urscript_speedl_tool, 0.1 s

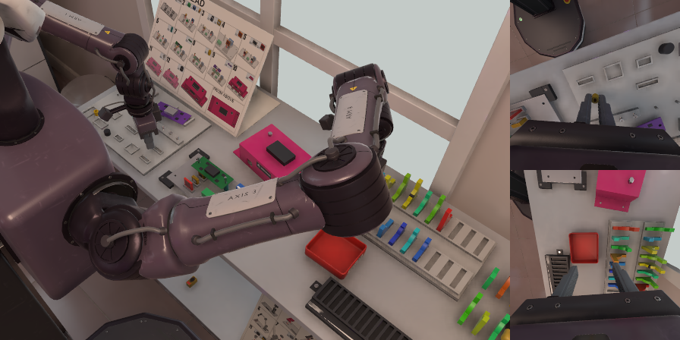R 204 835 629, 0 100 0, 59 0 81, 60. L -285 988 906, 0 100 1, -39 -1 92, 11. Base. Camera 1038, 0 77 63, 100 0 0

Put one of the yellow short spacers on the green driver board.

speedl(in_tool([0.000, 0.000, 0.000, 0.00, 0.00, 0.00]), a=5) # right
rq_move(115) # right
speedl(in_tool([-0.153, -0.157, -0.117, -0.03, -0.05, 0.51]), a=5) # left
rq_move(255) # left
set_base([0.000, 0.000, 0.00])
